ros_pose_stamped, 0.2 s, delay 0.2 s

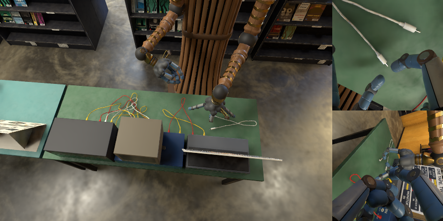R 399 -167 992, 31 86 -40, 87 -9 49, 0, tips 0 16 155, 17 0 179, 0 -24 111, -17 0 178. L 547 60 841, 0 0 -100, 99 -10 0, 26, tips 0 23 163, 144 0 160, 0 -23 163, -143 0 160. Base. Camera 1105 -147 2061, -41 -7 -91, -11 99 -3
right_pose: {position: {x: 0.3987, y: -0.1669, z: 0.9916}, orientation: {x: -0.525, y: -0.650, z: -0.519, w: 0.178}}
right_gripper: {position: 0.0000}
right_thumb: {thumb_x: 0.0000, thumb_y: 0.0161, thumb_z: 0.1548}
right_index: {index_x: 0.0171, index_y: 0.0004, index_z: 0.1790}
right_middle: {middle_x: -0.0001, middle_y: -0.0244, middle_z: 0.1111}
right_ring: {ring_x: -0.0174, ring_y: 0.0005, ring_z: 0.1784}
left_pose: {position: {x: 0.5474, y: 0.0597, z: 0.8408}, orientation: {x: -0.742, y: -0.671, z: -0.001, w: 0.001}}
left_gripper: {position: 0.0257}
left_thumb: {thumb_x: 0.0000, thumb_y: 0.0227, thumb_z: 0.1631}
left_index: {index_x: 0.1435, index_y: -0.0001, index_z: 0.1598}
left_middle: {middle_x: -0.0002, middle_y: -0.0226, middle_z: 0.1627}
left_ring: {ring_x: -0.1435, ring_y: 0.0003, ring_z: 0.1599}
base: {forward: 0.0000, left: 0.0000, turn_left: 0.000}

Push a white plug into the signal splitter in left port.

right_pose: {position: {x: 0.3986, y: -0.1668, z: 0.9915}, orientation: {x: -0.525, y: -0.650, z: -0.519, w: 0.178}}
right_thumb: {thumb_x: 0.0000, thumb_y: 0.0194, thumb_z: 0.1510}
right_index: {index_x: 0.0174, index_y: 0.0011, index_z: 0.1794}
right_middle: {middle_x: -0.0001, middle_y: -0.0257, middle_z: 0.1131}
right_ring: {ring_x: -0.0181, ring_y: 0.0012, ring_z: 0.1786}
left_pose: {position: {x: 0.5467, y: 0.0747, z: 0.8060}, orientation: {x: -0.752, y: -0.659, z: 0.002, w: -0.001}}
left_gripper: {position: 0.0258}
left_thumb: {thumb_x: 0.0000, thumb_y: 0.0228, thumb_z: 0.1632}
left_index: {index_x: 0.1462, index_y: -0.0001, index_z: 0.1572}
left_middle: {middle_x: -0.0002, middle_y: -0.0226, middle_z: 0.1624}
left_ring: {ring_x: -0.1465, ring_y: 0.0003, ring_z: 0.1570}
